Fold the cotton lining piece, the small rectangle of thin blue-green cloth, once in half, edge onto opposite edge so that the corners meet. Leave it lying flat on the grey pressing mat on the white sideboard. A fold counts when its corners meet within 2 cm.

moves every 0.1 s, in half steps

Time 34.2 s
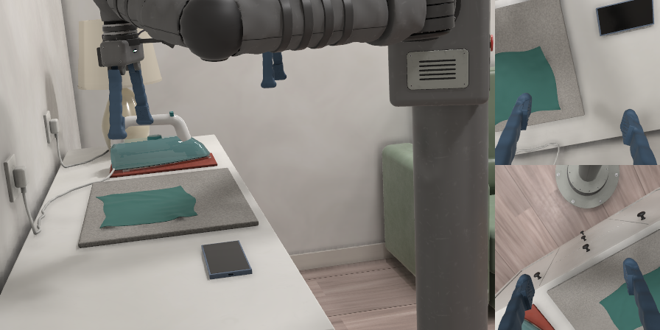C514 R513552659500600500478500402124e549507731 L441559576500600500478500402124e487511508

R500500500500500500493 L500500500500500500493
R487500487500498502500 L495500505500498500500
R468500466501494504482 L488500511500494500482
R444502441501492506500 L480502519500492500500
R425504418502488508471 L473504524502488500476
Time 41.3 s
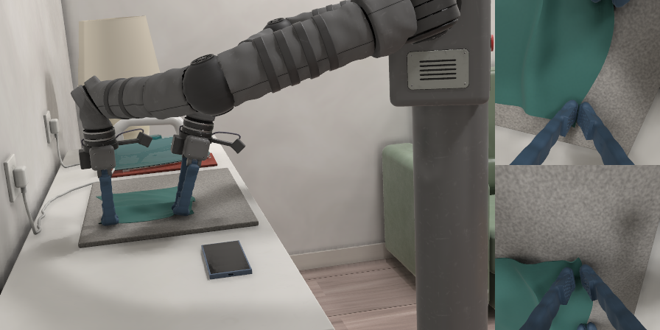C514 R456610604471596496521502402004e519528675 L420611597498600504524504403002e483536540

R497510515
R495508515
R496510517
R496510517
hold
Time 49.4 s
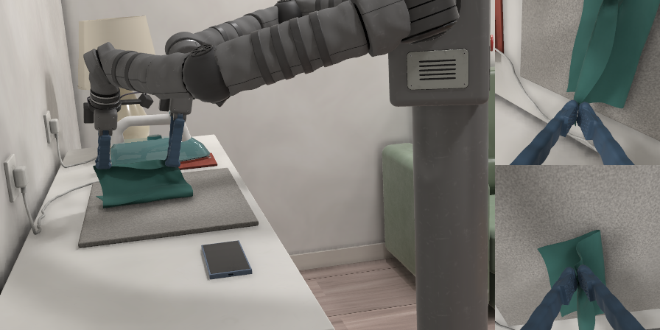C514 R449594646479598495519499402003e526517702 L411589639479590538519542411000e482533554

R488556558496502511500 L483570571519500512500
R489560554498502509500 L486574565519498512500
R491558543498502509500 L489572554517498511500
R493550534 L491562543515498511500
R495540526499502506500 L492550530
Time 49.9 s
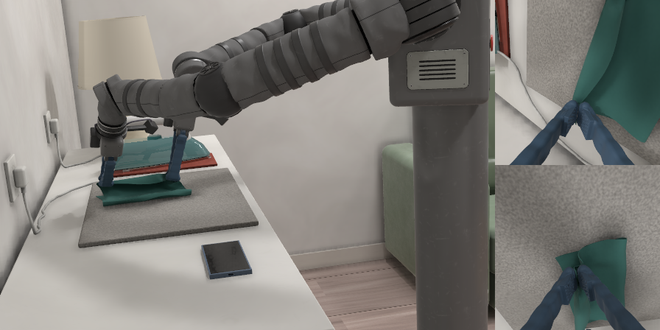C514 R447605656473596493518498402003e530524708 L408604652472583548516553417000e486541563

R496530517 L494538520508500507500
R498520511 L495522513
hold
R500502502498500500500 L498506502
hold
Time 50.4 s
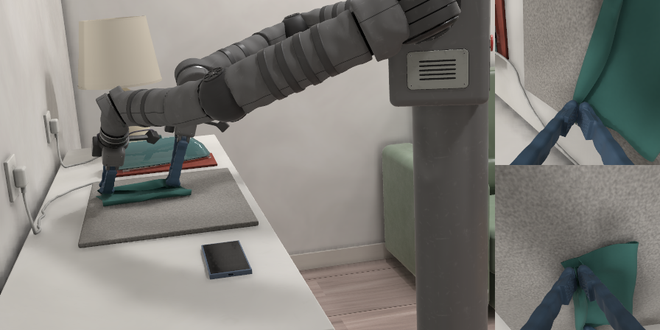C514 R447608658471596493518498402002e532527709 L407607654471581550515556418000e487544565

R500500500
hold
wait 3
L500498500508502498518
L500494502513504495500
L502494500521506491500
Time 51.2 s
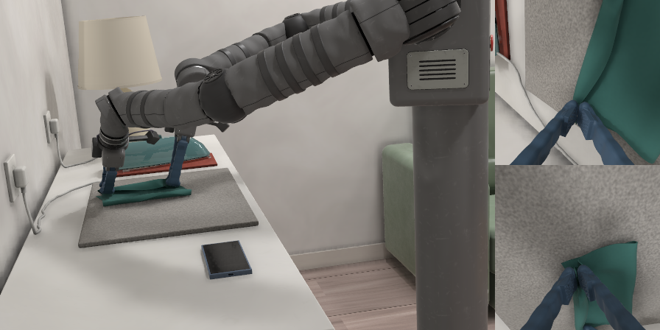C514 R447608658471596493518498402002e532527710 L407607654472580553514558420003e488545565

L502494500525506491500
L502498498521506491500
L502500498
hold
L500498502502500500500
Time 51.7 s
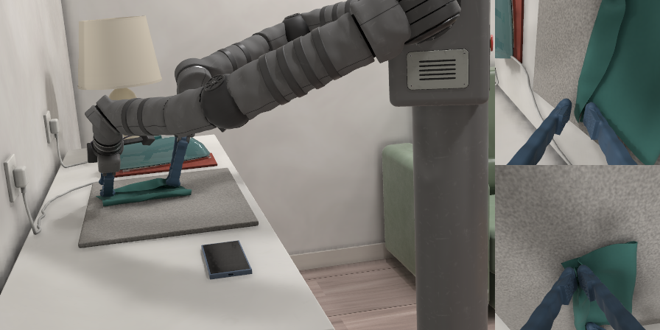C514 R447608658471596493518498402002e532527710 L408607654477575562515566426018e488547563

L500500500
hold
hold
hold
L492500500
L485502499500500502500
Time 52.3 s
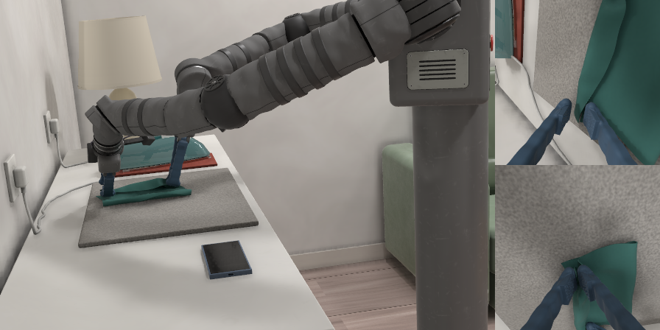C514 R447608658471596493518498402002e532527710 L408607654477575562515566426018e488547563

L485500505
L488502511
L492500518
L492500520
L495500515
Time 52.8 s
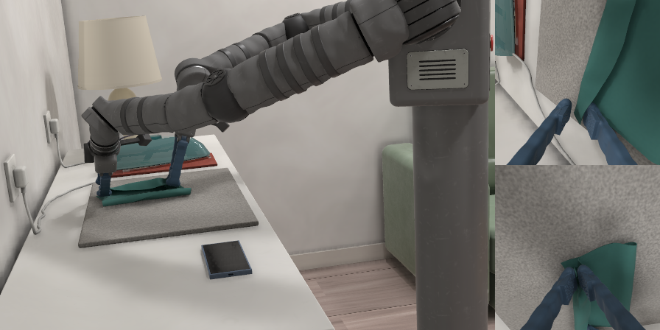C514 R447608658471596493518498402002e532527710 L405607656477574563514566427018e489544569

hold
hold
L500500500500500500482
L500500500
hold
hold
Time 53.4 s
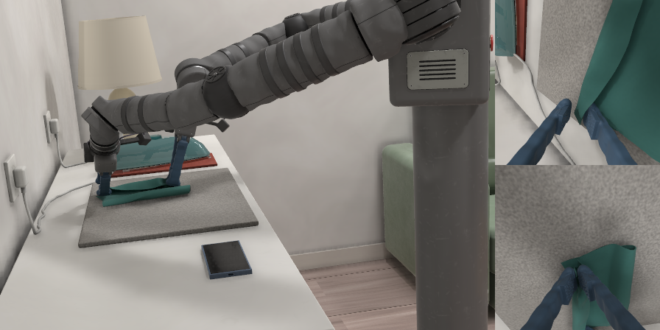C514 R447608658471596493518498402002e532527710 L405607657477574563515566427016e489544571

hold
hold
hold
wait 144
R503492493 L502490489
R503480487 L504478479
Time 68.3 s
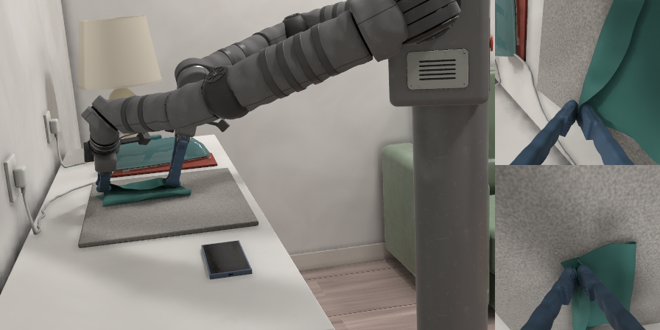C514 R447608657471595493518498402002e532527710 L405606657477574563514566427001e489544571

R507464474 L506460460e484506416
R509450465 L509446447e482500398
R511442457 L511436436
R512436450 L512432434
R513434448 L510430432
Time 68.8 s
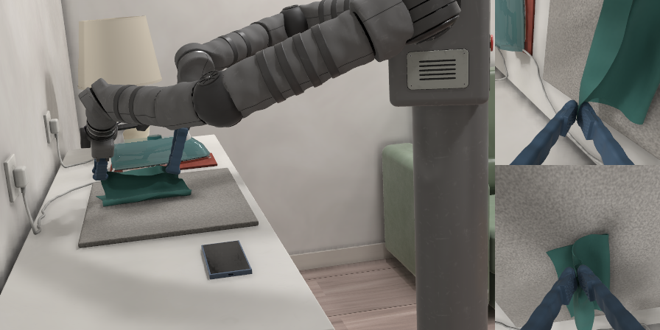C514 R448599651471595493518498402002e530521709 L406597648476574562515566427001e486544553

R515434446 L510430432
R516434443 L509430430
R516438441 L509434428
R518452433e483476469 L512450424
R519470428e480488464 L513468419
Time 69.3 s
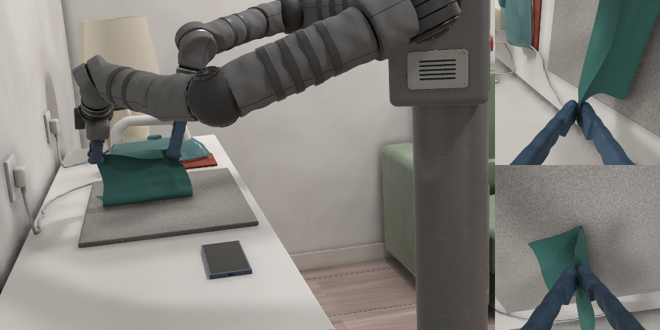C514 R452586639471595493518498402002e527514705 L408583632476574563514566427001e485540536

R518496435 L511494428
R515514448 L510512444
R510518469 L505518466
hold
R503506493
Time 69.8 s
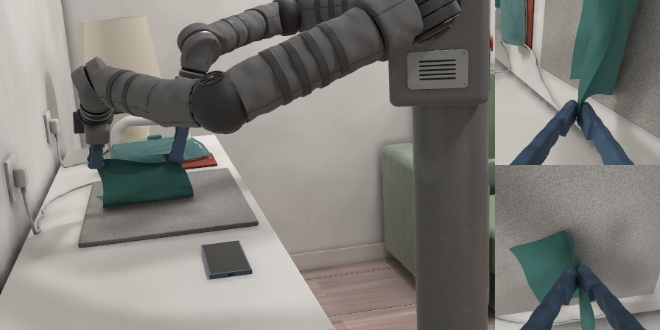C514 R454588630471595493518498402002e525515700 L410584624477574563514566427001e487542527

hold
hold
hold
R499512513 L496512509
R497522525 L494524520
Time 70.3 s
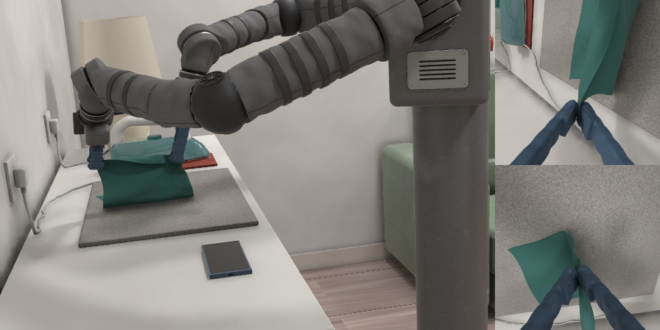C514 R454588631471595493518498402002e525515699 L410585624477574563514566427001e487542527

R494536540 L492538537
R490544549 L488548548
R489550554 L487554554
R488554556 L485558554
R489554560 L486558556
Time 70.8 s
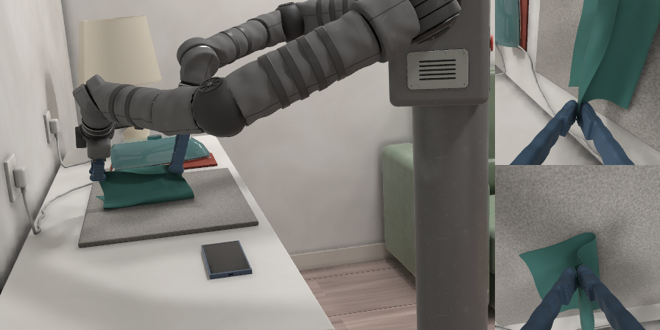C514 R452597640471596493518498402002e527519703 L408594633477574563515566427001e486545537

R489552560 L486558556
R489552560 L486558558
R489548560 L486556556500498502500
R490544556 L487548552
R490536549 L488540546
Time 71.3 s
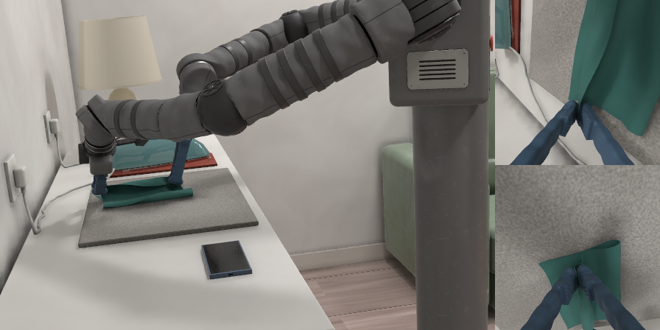C514 R449606650471596493518498402002e530525707 L406605644477574563515567427001e487548552

R491526545 L488528539
R492520539 L490520537
R493514532 L492512530
R495508526 L493508524
R498504517 L495504515
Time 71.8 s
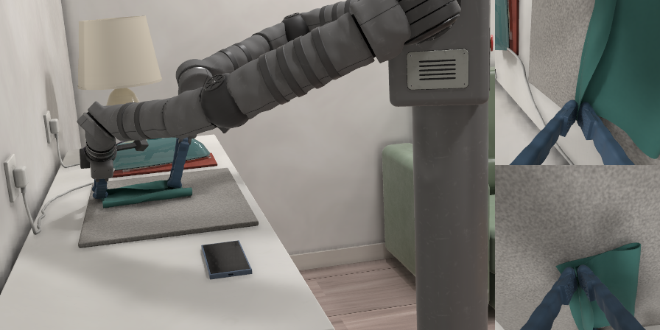C514 R448609656471596493518498402002e531527709 L404609650476574563515567427001e488546563

hold
L499500504
hold
hold
hold
hold
R501500504
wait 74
R500500502500500500515 L500500498500500500513
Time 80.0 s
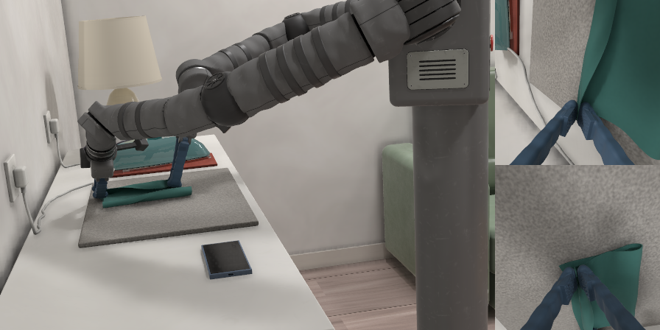C514 R448609657471595493518498402002e532527710 L404609651476574563515567427002e488546565

L499496496
R501498504500500500539 L499492496500500500523
R501496504 L498486502
R499494506 L500484510
L499496506
